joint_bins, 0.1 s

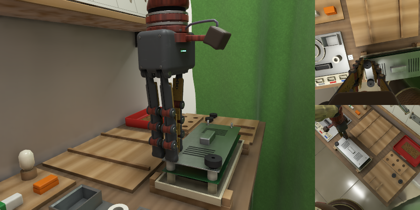R joints 9 24 33 83 0 41 36, 625 -96 908, -1 0 -100, -71 -70 0, 24. Torso joints 255. Camera 705 248 1056, -16 -96 -22, -98 18 -3

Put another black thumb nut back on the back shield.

128 128 128 128 127 128 167 36 128
